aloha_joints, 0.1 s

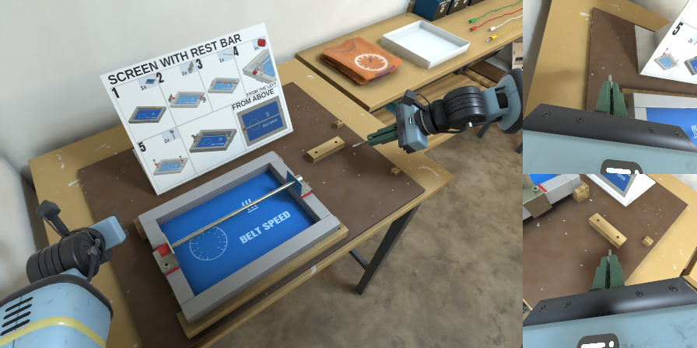R joints 94 59 -95 109 -124 34 7, 560 -216 948, 59 42 -68, 75 -59 29, 4. L joints 95 56 -93 68 -80 28 0, 686 423 944, 70 -25 -67, -16 -97 19, 3. Torso joints 472. Base. Camera 210 339 1532, 54 -34 -77, -55 -84 -2
[1.665, 0.973, -1.630, 1.187, -1.403, 0.486, 0.008, 0.03, 1.644, 1.028, -1.650, 1.909, -2.172, 0.588, 0.127, 0.04, 0.472, 0.000, 0.000, 0.000]

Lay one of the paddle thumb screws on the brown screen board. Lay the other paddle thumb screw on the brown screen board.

[1.621, 0.956, -1.600, 1.157, -1.383, 0.435, -0.132, 0.00, 1.557, 1.047, -1.597, 1.908, -2.248, 0.534, 0.287, 0.00, 0.472, 0.000, 0.000, 0.000]
